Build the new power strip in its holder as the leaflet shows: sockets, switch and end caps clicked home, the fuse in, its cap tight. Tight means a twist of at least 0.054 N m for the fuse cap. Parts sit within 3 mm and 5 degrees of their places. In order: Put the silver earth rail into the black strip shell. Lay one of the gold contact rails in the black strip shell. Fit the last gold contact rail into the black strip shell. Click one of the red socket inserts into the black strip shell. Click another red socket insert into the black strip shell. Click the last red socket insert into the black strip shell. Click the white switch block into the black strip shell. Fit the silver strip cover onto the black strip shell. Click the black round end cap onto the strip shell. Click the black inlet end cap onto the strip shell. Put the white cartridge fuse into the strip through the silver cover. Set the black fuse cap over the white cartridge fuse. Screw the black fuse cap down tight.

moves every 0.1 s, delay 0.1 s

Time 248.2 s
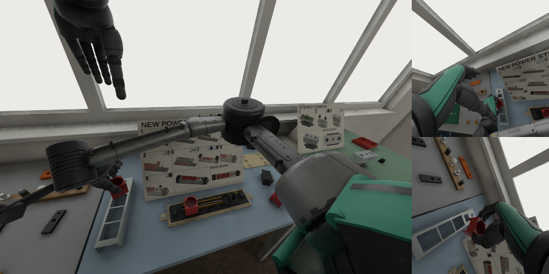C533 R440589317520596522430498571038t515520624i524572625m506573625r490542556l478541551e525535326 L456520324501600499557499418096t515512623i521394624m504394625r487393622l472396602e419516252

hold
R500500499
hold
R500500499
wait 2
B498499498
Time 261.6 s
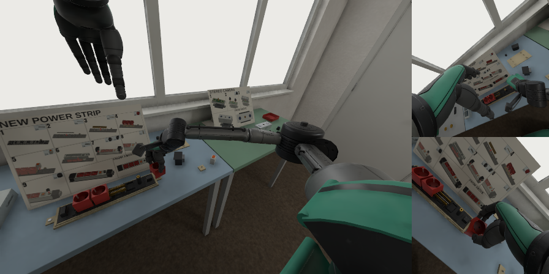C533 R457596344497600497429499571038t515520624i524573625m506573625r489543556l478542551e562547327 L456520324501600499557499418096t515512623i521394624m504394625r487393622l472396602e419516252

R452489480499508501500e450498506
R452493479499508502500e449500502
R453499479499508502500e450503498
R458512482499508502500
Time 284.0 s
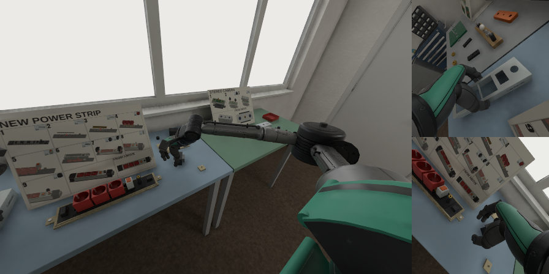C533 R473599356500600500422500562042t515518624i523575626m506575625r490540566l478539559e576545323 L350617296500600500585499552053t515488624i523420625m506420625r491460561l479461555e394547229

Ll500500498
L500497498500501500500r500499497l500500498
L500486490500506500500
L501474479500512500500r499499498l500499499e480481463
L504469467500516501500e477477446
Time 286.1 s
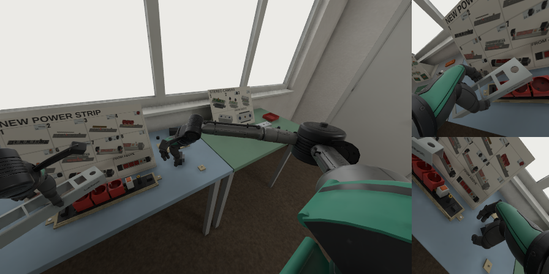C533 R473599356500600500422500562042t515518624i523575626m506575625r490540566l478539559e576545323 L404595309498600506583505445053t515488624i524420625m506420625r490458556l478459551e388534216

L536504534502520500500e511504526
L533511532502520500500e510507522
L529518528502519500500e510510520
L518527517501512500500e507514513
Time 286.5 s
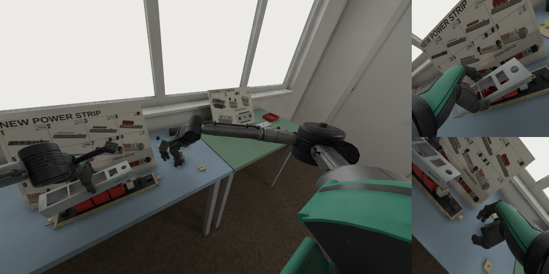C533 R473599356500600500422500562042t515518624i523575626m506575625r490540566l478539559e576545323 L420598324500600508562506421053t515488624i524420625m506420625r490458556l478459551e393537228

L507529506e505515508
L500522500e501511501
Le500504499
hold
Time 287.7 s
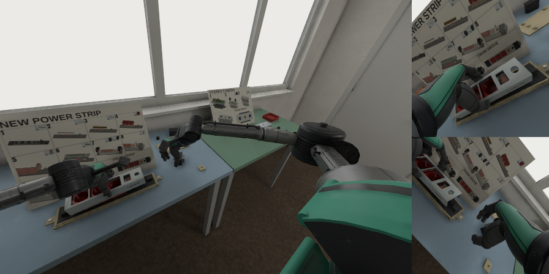C533 R473599356500600500422500562042t515518624i523575626m506575625r490540566l478539559e576545323 L423609328502599511557508418053t515488624i524420625m506420625r490458556l478459551e394542229

L501501503
L501501502498500500500
L500502501496500500500
L500503500495500500500
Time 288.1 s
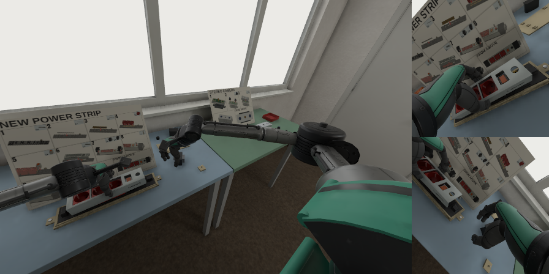C533 R473599356500600500422500562042t515518624i523575626m506575625r490540566l478539559e576545323 L423610328502600510557507418053t516488624i524420625m506420625r490457556l478458551e394543230

L500504500495500500500
L500505500496500500500
L500505499
L500504499
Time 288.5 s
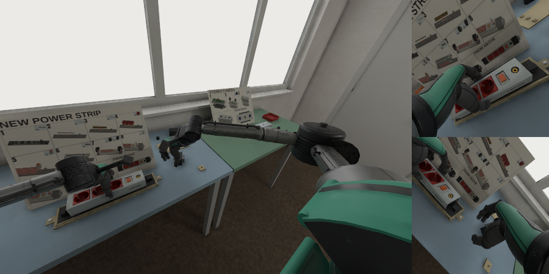C533 R473599356500600500422500562042t515518624i523575626m506575625r490540566l478539559e576545323 L423612328502600503557501418053t516488624i524420625m506420625r490457556l478458551e396543233

L500503499
L500501500
hold
hold
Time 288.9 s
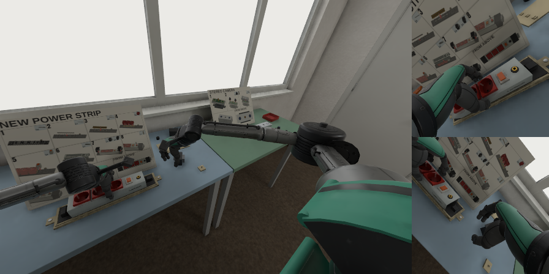C533 R473599356500600500422500562042t515518624i523575626m506575625r490540566l478539559e576545323 L423614328502600503557501418053t516488624i524420625m507420625r490457556l478458551e396543233

Lt501490499i500504499m500504499
L500499500t501500500i500500501m500501500
Lt500501500i500499500m500499500
Lt500501500i500499500m500499500
Lt500502500i500498500m500498500
Lt500502500i500497500m500497500
Lt500507500i500493500m500493500r500501504l501502502
Lt500505500r500501503l500501503
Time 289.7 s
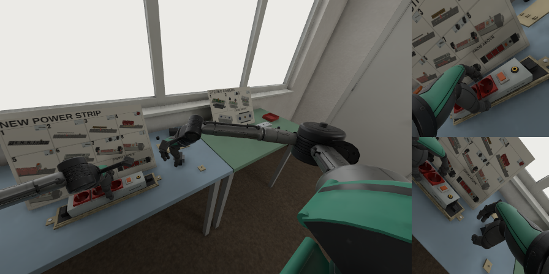C533 R473599356500600500422500562042t515518624i523575626m506575625r490540566l478539559e576545323 L423613328502600503557501418061t516492624i524416626m507416625r490457556l478458551e396543233

Lr500502506l501502505
Lm500498500r500501504l500501504
Lt499500500
Lr500500502l500500502
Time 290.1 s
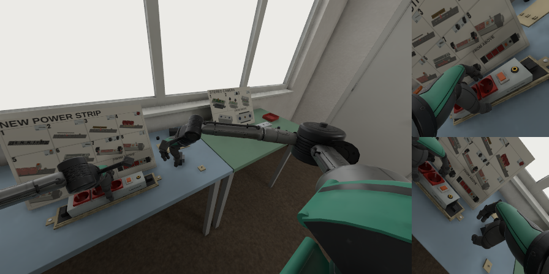C533 R473599356500600500422500562042t515518624i523575626m506575625r490540566l478539559e576545323 L423613328502600503557501418070t516496624i524411626m507411625r490459562l479460556e396543233

L500491499500498500500r500500502
L499476497500495500500r500500502l500500502e499487500
L496466491499490501500r500500502e497481497
L493466483499485501500l501500501e495482493
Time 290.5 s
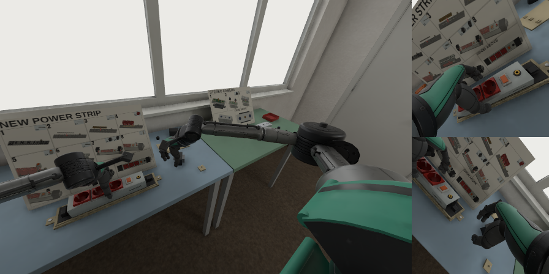C533 R473599356500600500422500562042t515518624i523575626m506575625r490540566l478539559e576545323 L422607328502600503560501420070t515496624i524411626m507411625r490459564l478460559e396541232

L490471475499482500500r500500501e493486489
L488475471499481500500
L486479468499480500500
L485482466499480500500
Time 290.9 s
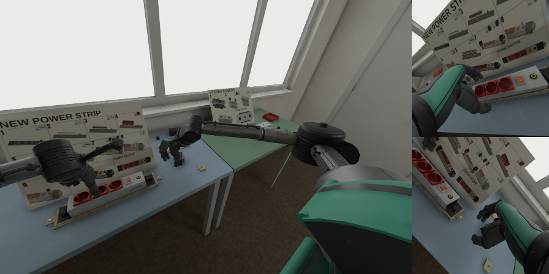C533 R473599356500600500422500562042t515518624i523575626m506575625r490540566l478539559e576545323 L418596318501600503578501437070t515496624i524411626m507411625r490459566l479460559e393535228

L485485464499480500500
L485488463498480500500e492493482
L485492464498481500500e493494483
L485497466499482500500e493498482
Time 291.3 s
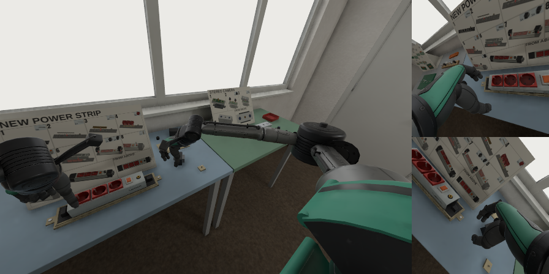C533 R473599356500600500422500562042t515518624i523575626m506575625r490540566l478539559e576545323 L412590303500600502592501461070t515496624i524411626m507411625r490459566l479460559e390533221

L489500474499487500500
L494501487499493500500
hold
hold
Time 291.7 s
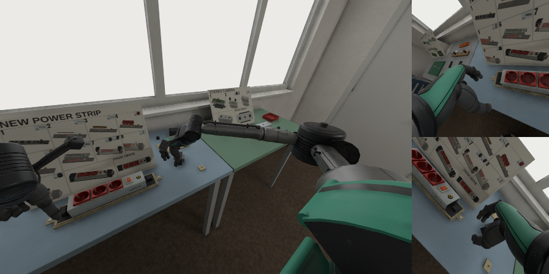C533 R473599356500600500422499562042t515518624i523575626m506575625r490540566l478539559e576545323 L409590295500600502597501476070t515496624i524411626m507411625r490459566l479460559e388532215

hold
L500500499
B502496498
B506489495
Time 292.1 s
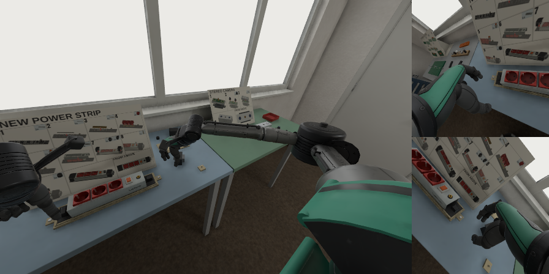C533 R473599356500600500422500562042t515518624i523575626m506575625r490540566l478539559e576545323 L409590295500600501597501476070t515496624i524411626m507411625r490459566l479460559e388532216

B511480491
B516472488
B520464484
B523456481
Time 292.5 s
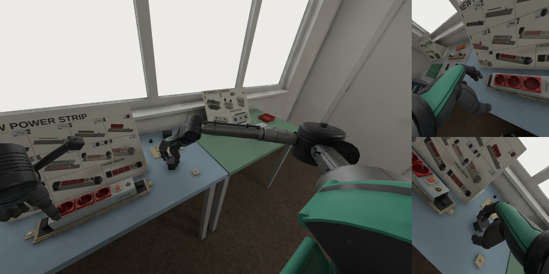C533 R473599356500600500422499562042t515518624i523575626m506575625r490540566l478539559e575545322 L409590295500600501597500476070t515496624i524411626m507411625r490459566l479460559e387532213

B526450478
B529445476
B532441474
B533437472
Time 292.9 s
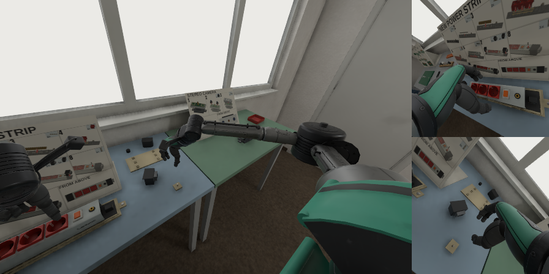C533 R473599356500600500422499562042t515518624i523575626m506575625r490540566l478539559e576545324 L409590295500600501597500476070t515496624i524411626m507411625r490459566l479460559e388532216

B534435471
B535434471
B535434471
B534436472
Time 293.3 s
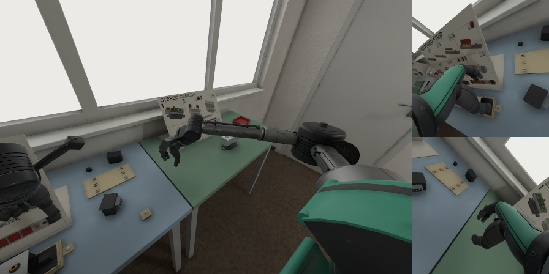C533 R473599356500600500422499562042t515518624i523575626m506575625r490540566l478539559e573545320 L409590295500600501597501476070t515496624i524411626m507411625r490459566l479460559e386532211

B532439473
B531442475
B528447476
B525453479
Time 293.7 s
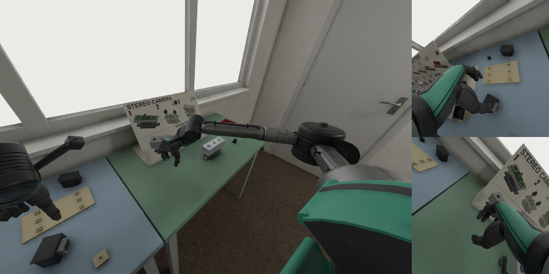C534 R473599356500600500422500562042t515518624i523575626m506575625r490540566l478539559e574545321 L409590295500600501597501476070t515496624i524411626m507411625r490459566l479460559e386532211

B521460482
B518467486
B514476489
B509484493
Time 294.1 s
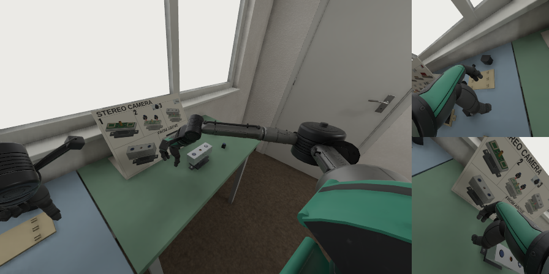C534 R473599356499600500422500562042t515518624i523575626m506575625r490540566l478539559e575545321 L408590295500600501597501476070t515496624i524411626m507411625r490459566l479460559e387532213

hold
hold
hold
hold
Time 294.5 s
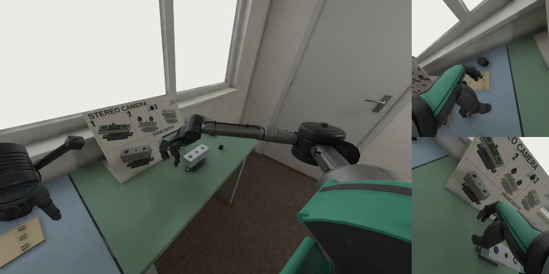C533 R473599356499600500422500562042t515518624i523575626m506575625r490540566l478539559e576545323 L409590295500600501597501476070t515496624i524411626m507411625r490459566l479460559e388532216

hold
hold
hold
hold
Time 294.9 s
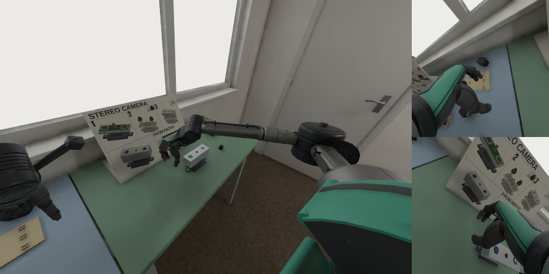C534 R473599356500600500422500562042t515518624i523575626m506575625r490540566l478539559e576545323 L409590295500600501597501476070t515496624i524411626m507411625r490459566l479460559e387532215

L484499504500494500500
L468500509500487500500
L457504513500483500500
L454509514500482500500
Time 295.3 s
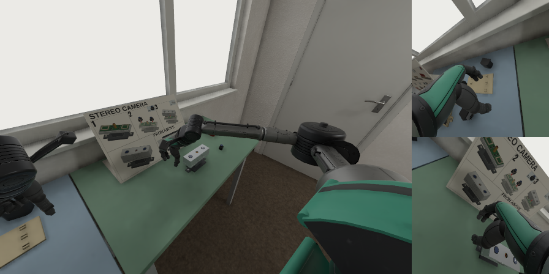C533 R473599356500600500422499562042t515518624i523575626m506575625r490540566l478539559e576545323 L400590297500600501599500487070t515496624i524411626m507411625r490459566l479460559e388533216

L453512514500481500500e505505514
L453514513500481500500e506505516
L453515513500481500500e508507519
L453518513500481500500e510510521
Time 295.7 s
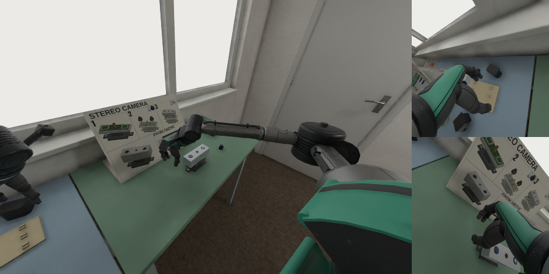C533 R473599356500600500422500562042t515518624i523575626m506575625r490540566l478539559e576545323 L381595302501600500599499513070t515496624i524411626m507411625r490459566l479460559e390535221

L455520513500481500500
L457522513500482501500
L466523510500484501500
L475522507500487501500
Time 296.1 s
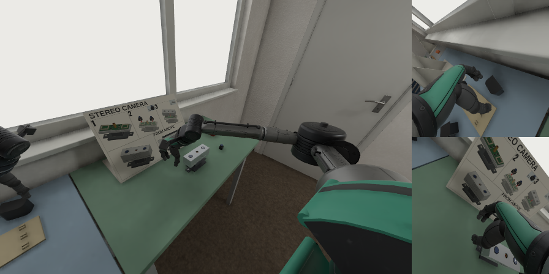C533 R473598356500600500422500562042t515518624i523575626m506575625r490540566l478539559e576545323 L364603308501600500592499538070t515496624i524411626m507411625r490459566l479460559e395540231

L487514504501492501500
L496505502501497501500
hold
hold
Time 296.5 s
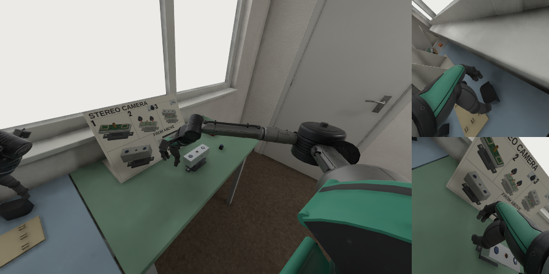C534 R473598356500600500422500562042t515518624i523575626m506575625r490540566l478539559e576545323 L359608309501600500588499547070t515496624i524411626m507411625r490459566l479460559e400544238

hold
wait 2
L500499501
hold
hold
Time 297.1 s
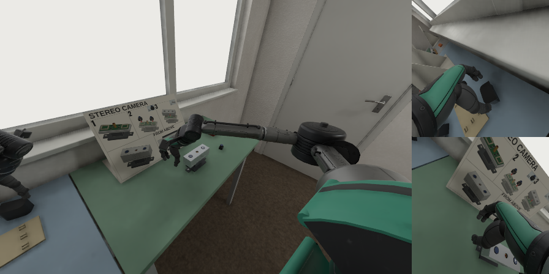C533 R473599356500600500422500562042t515518624i523575626m506575625r490540566l478539559e576545323 L359608309501600500588499547070t515496624i524411626m507411625r490459566l479460559e400544238

hold
L501509501500499500500
L502518502
L502520502
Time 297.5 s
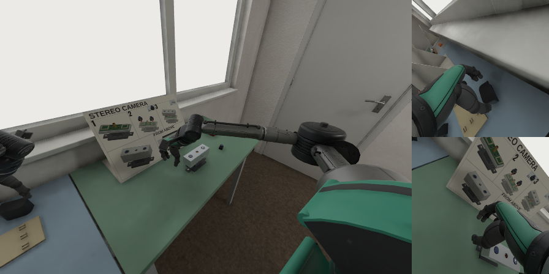C533 R473598356500600500422499562042t515518624i523575626m506575625r490540566l478539559e576545323 L359610310501600500588499548070t515496624i524411626m507411625r490459566l479460559e401545239

L500514501
L500508500
hold
hold
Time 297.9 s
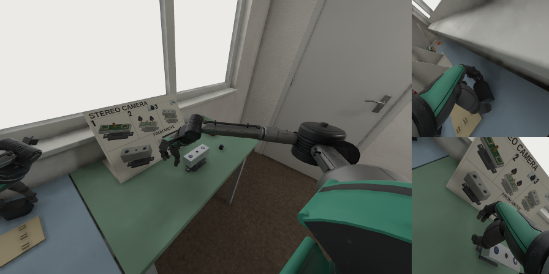C533 R473598356500600500422500562042t515518624i523575626m506575625r490540566l478539559e576545323 L359616310501600500588499548070t515496624i524411626m507411625r490459566l479460559e403548241

hold
Lt500495500i500504500m500505500
hold
Lt500495500m500505500
Lt500496500i500504500m500505500
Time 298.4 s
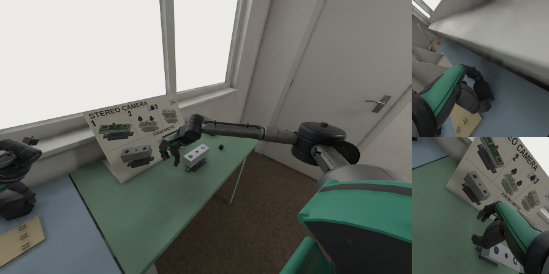C533 R473598356500600500422500562042t515518624i523575626m506575625r490540566l478539559e576545323 L359616310501600500588499548062t515492624i524415626m507415625r490459566l479460559e403548241

Lt500496500i500504500m500505500
Lt500496500i500504500m500505500
Lt500501500i500505500m499500500
Li500505500m500499500
Lt500494500i500502500m500503500
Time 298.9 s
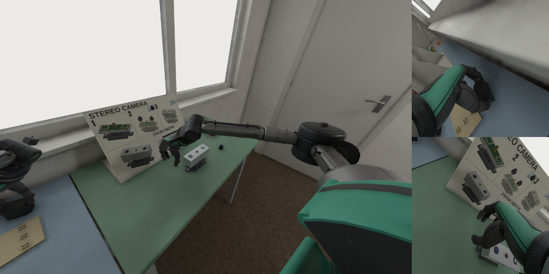C533 R473599356500600500422500562042t515518624i523575626m506575625r490540566l478539559e576545323 L359616310501600500588499548056t515490624i524419626m506419625r490459566l479460559e403548241

Lt501483498i499504499m500508498r500500498l500500498
Lt502475496i499508498m500511497r500500497
Lt502476496i499511498m500511497l500500497
Lt501476496i499513498m500513497r500500497
